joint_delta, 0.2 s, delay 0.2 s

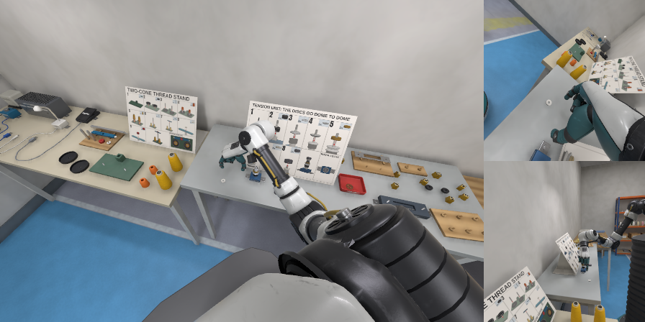R joints 14 22 104 48 -89 -37, 473 -259 88, 0 0 -100, 66 75 0, 48, tips 15 4 123, 15 91 126, 6 44 74, -10 40 66, -21 39 60. Torso joints 440. Base. Head -32 50. Camera 57 -45 688, 54 -34 -77, -53 -85 0

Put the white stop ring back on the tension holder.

R510416443415526458479t501513483i501483482m500499500r500500500l500500500 B500500500
